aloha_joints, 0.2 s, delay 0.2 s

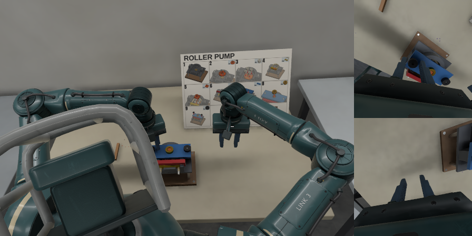R joints 106 36 -98 95 -77 90 45, 480 -153 110, 0 0 -100, -21 98 0, 35. L joints 111 33 -96 111 108 -88 113, 390 92 127, 0 0 -100, 59 -81 0, 35. Torso joints 267. Base. Camera -113 -195 814, 67 25 -70, 27 -96 -7
[1.936, 0.575, -1.683, 1.941, 1.889, -1.542, 1.973, 0.31, 1.855, 0.631, -1.718, 1.652, -1.341, 1.572, 0.790, 0.32, 0.267, 0.000, 0.000, 0.000]

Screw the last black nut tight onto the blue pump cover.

[1.919, 0.577, -1.663, 1.941, 1.880, -1.557, 1.758, 0.13, 1.855, 0.631, -1.718, 1.652, -1.341, 1.572, 0.790, 0.32, 0.267, 0.000, 0.000, 0.000]
